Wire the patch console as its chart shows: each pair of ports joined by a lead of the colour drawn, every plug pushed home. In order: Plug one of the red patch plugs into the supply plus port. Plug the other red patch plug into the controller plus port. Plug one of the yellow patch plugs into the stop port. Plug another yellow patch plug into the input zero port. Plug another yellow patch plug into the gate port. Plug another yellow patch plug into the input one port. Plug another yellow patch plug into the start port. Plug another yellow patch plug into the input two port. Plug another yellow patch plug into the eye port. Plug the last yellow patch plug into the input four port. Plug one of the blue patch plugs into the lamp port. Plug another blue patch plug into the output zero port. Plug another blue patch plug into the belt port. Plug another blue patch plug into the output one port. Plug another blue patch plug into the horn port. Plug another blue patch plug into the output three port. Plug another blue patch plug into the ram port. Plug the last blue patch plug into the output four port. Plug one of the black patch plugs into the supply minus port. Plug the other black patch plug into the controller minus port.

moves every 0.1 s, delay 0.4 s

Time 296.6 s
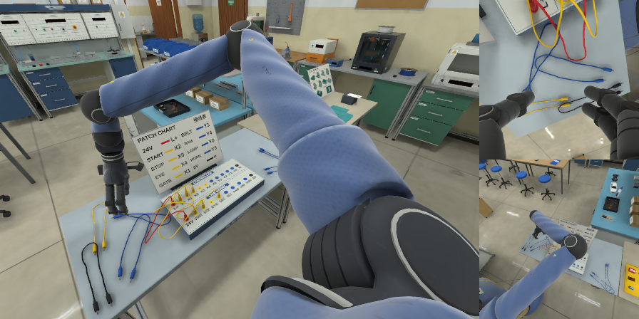C539 R390644366488598485533490406080t500448676i515550678m485550678e503523401 E456538

R484510487500469500500
R484510487500469500500
R484509488501469501500e461494478
R484509488501469501500e460493475
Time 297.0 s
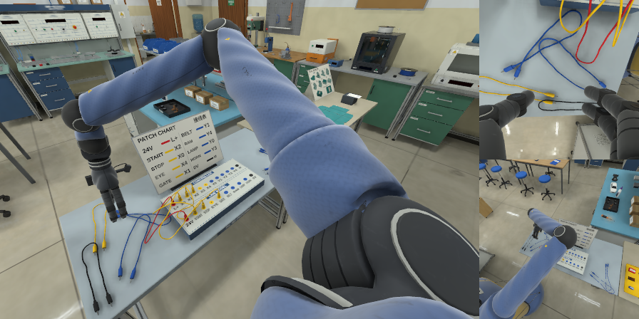C539 R384648362495598481568489427080t500448676i515550678m485550678e488522396 E456538

R484509487500470500500e459496473
R484511487500470500500
R484511488501469500500e463505475
R484511488501470500500e466512478
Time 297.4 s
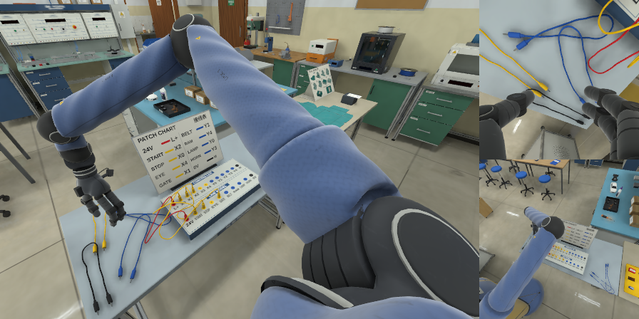C539 R376654357505598481596490473080t500448676i515550678m485550678e472519388 E456538

R486518489500474500500e471517482
R489526490500479500500e475526487
R493531493501486501500e480531492
R496533496501492501500
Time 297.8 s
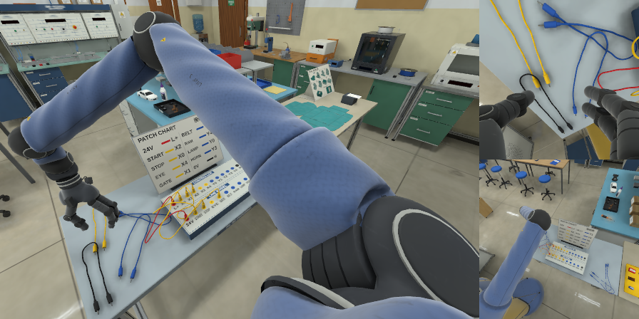C539 R370658353513598484598489514080t500448676i515550678m485550678e456518376 E456538

R498527499500496501500
R500518499e496520501
R501509498501500500500e498517502
Re499509501
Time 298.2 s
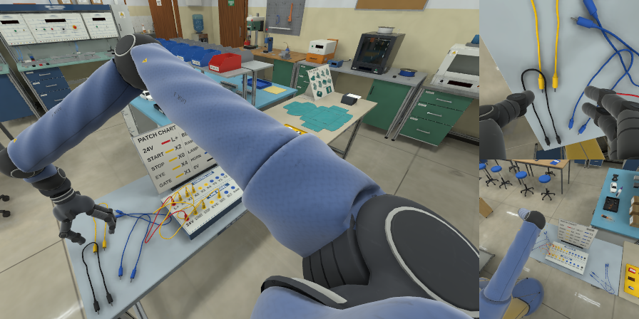C539 R365669349518598489589489545080t500448676i515550678m485550678e445527371 E456538

hold
hold
hold
hold
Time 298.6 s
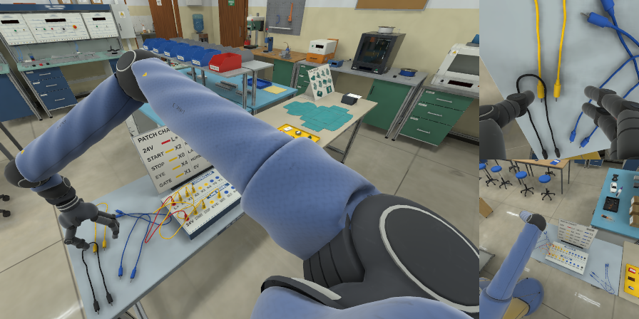C539 R365679349518598490587489548080t500448676i515550678m485550678e443535371 E456538

R500499500
R501500501
hold
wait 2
R506499501502500501500
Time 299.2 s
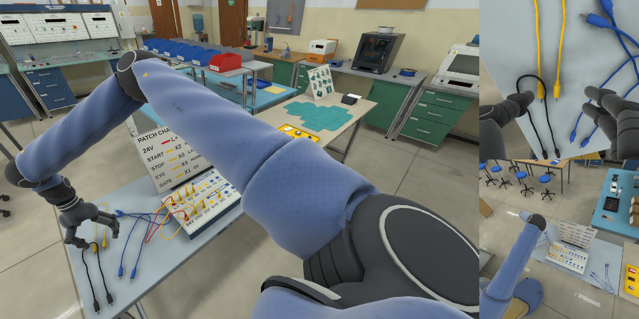C539 R365679349518598490587489548080t500448676i515550678m485550678e443535371 E456538

R512500504505500502500
R517502506507500503500
R518504505507500503500
R511506503505500502500
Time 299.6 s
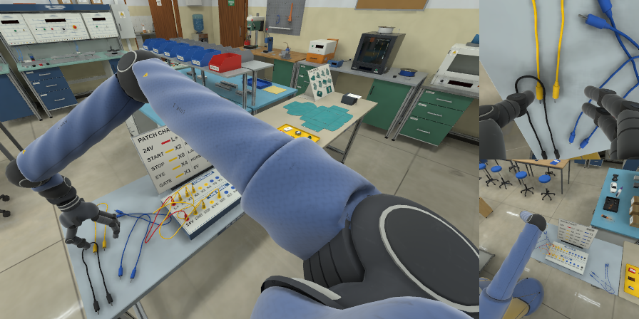C539 R365679350518598490587489548080t500448676i515550678m485550678e443535371 E456538

R502507499e500513503
R494506495501500500500e497518501
R490503494e493517497
R486500490e488513492
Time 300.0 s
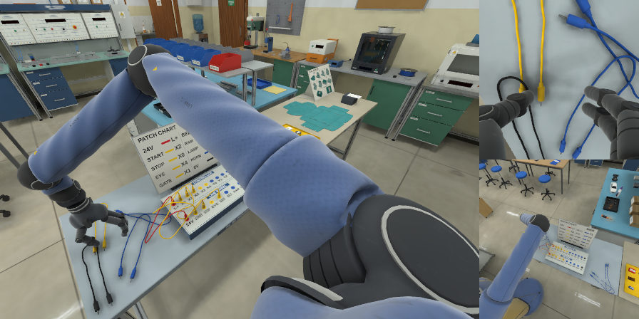C539 R372681353513599499588489547080t500448676i515550678m485550678e448533375 E456538

R485500489t500498501
R487500491t500497501
R491499493
hold
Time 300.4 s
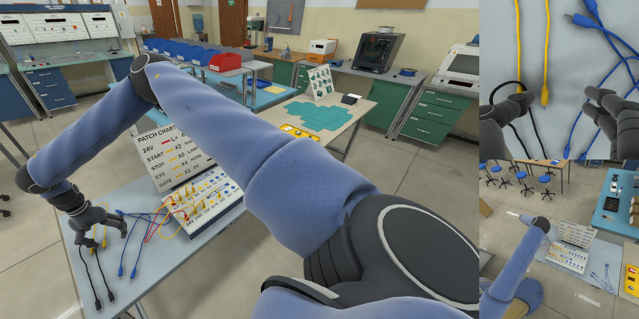C539 R370683352513599500588489547078t500450676i515550678m485550678e448537375 E456538

Rt500497500
Rt500497500
Rt500497500
Rt500497500
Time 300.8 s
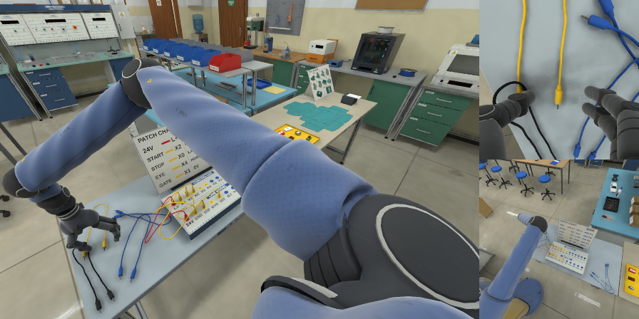C539 R364683348513599500588489547078t500449677i515550678m485550678e444539372 E456538

hold
hold
hold
Rt500506497i500493496m500493496
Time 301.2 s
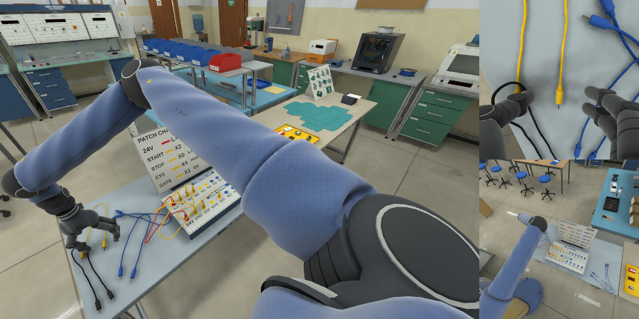C539 R364683348513599500588489547080t500448677i515550678m485550678e443539372 E456538

Rt500511490i500488488m500488488
Rt500512488i500487484m500486483
Rt500513486i500488487m500489487
Rt500510490i500489493m500490493
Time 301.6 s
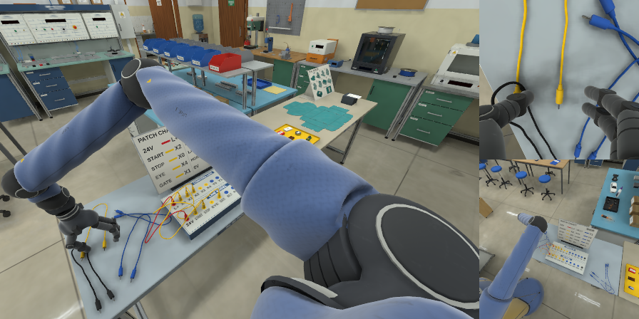C539 R364683348513599500588489547080t500448676i515550678m485550678e443540372 E456538

Ri500490497m500490498
Rt500503498i500494499m500489499
Rt500503500i500494500m500495500
Rt500505501i500495500m500496500
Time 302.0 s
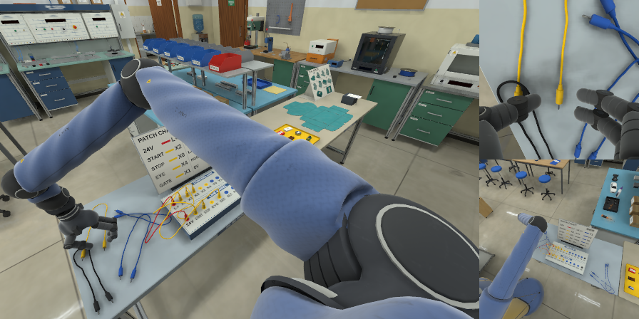C539 R364683348513599500588488547051t500461664i515535663m485534662e443540372 E456538

Rt500507500m500498500
Rt500505500
Rt500504500
Rt500499500i500499500
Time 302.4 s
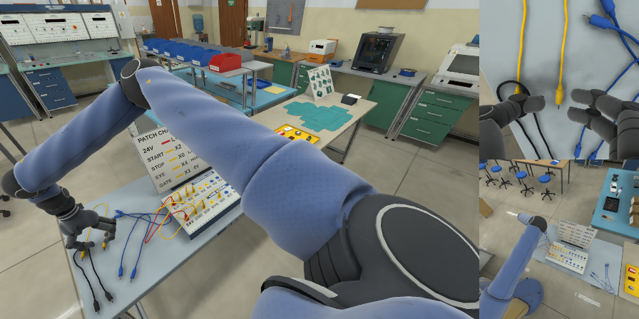C539 R364683348513599501588488547033t500469658i515526660m485523660e443540372 E456538

Rt500502499i500497499m500497499
R500500500t500500499i500499500m500499500
R500503501497501499500t500503499i500498499m500498499
R500508503494501498500t500502500i500501500m500501500
R500512504493501497500t500501501
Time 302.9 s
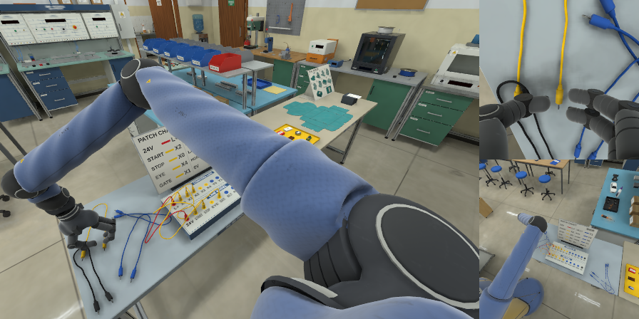C539 R364683348513599501588488547024t500476659i515522660m485521660e443540372 E456538

R500512503494501497500m500501501
R500509501
R500505500499500500500
hold
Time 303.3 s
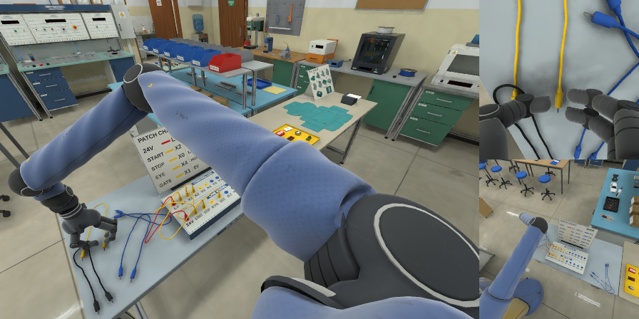C539 R364686350515599495588489546020t500477658i515520659m485520659e443542372 E456538

hold
hold
hold
Rt500504501i500496501m500495500
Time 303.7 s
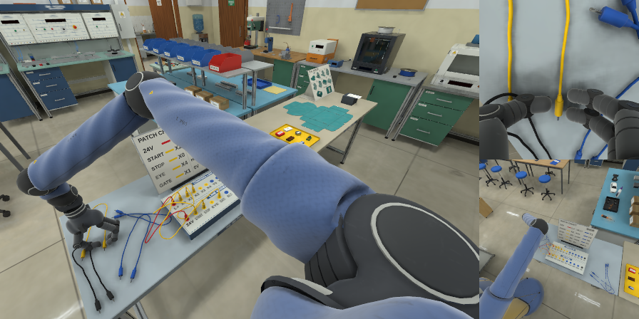C539 R364689350517598490588490546021t500478658i515521660m485521660e443547372 E456538

hold
Rt500504501i500495500m500495500
Rt500503500i500495500m500495500
Rt500503500i500495500m500495500
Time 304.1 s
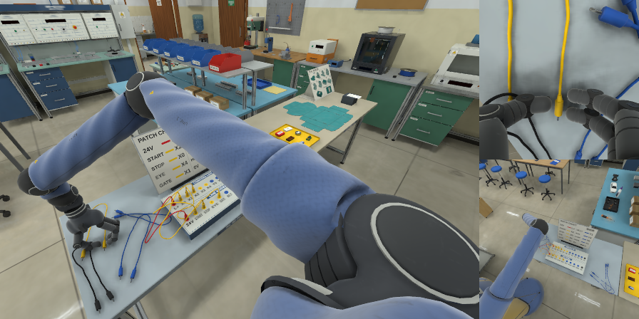C539 R364689350517598490588490546021t500478658i515521660m485521660e443547373 E456538

Ri500496501m500495500
Rt500503501i500496501m500495500
Rt500498501i500496501m500500499
Rt500498500i500495500
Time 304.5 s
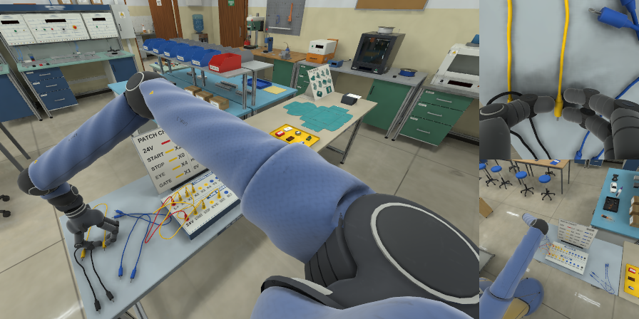C539 R364690351517598490588490546009t500483658i515515659m485514660e443547373 E456538

Ri500495500m500501499
Rt500502499i500499499m500498499
Rt500508497i500496498m500494498
Rt500513493i500493495m500490495
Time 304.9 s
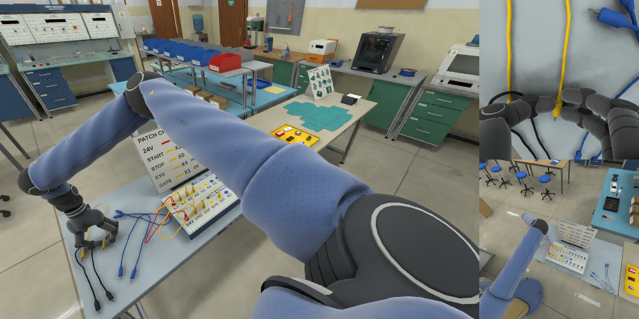C539 R364689351517598490588490546005t500484659i515512660m485512661e443547373 E456538

Rt500510495i500494497m500492496
Rt500510495i500493497m500491496
hold
Rt500511494i500492496m500490495
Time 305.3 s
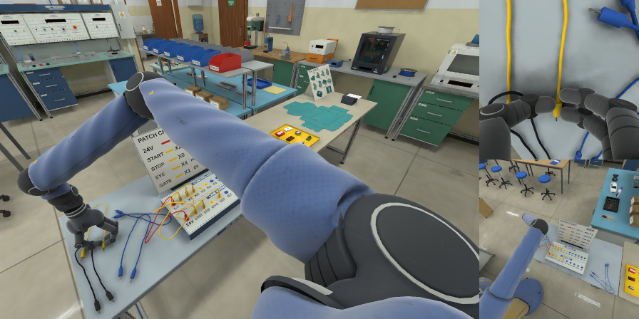C539 R364690351517598490588490546004t500484658i515509659m485512660e443547372 E456538

hold
hold
R500498499t500512493i500491496m500489495
R500496499
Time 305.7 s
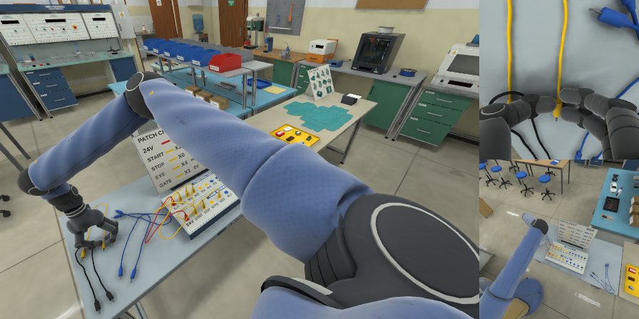C539 R364690351517598490588490546003t500485658i515509659m485512660e443547372 E456538

R500488499
R500478500t500511494i500493496m500490495
R499466503
R499458507
R496449511i500492496
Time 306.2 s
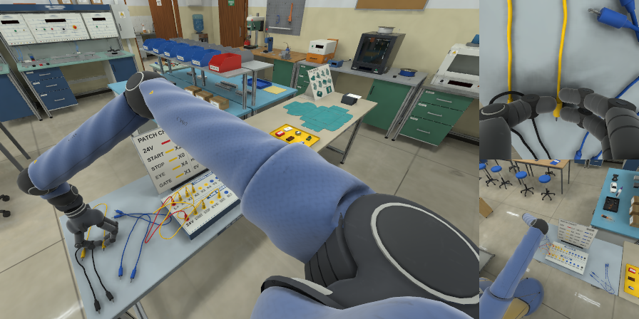C539 R364689351517598490588490546003t500485658i515509659m485512660e443547372 E456538

R495445512t500513492i500491495m500488494
R495444515t500514491i500490494e503467494
R495444517500500500500t500515491i500489494m500487493e504466493
R495442516502500501500
